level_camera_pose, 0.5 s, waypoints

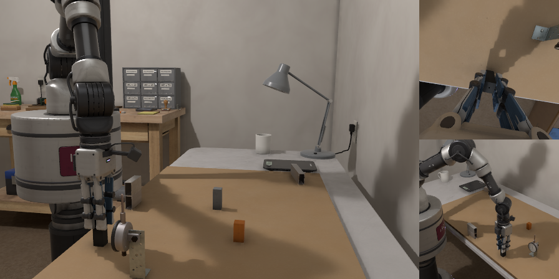R -240 309 798, 0 100 0, -21 0 -98, 22. Camera 373, 0 17 99, 100 -1 0
R440577450500600500479500402022

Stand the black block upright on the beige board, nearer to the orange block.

R448567455500600500479500402010
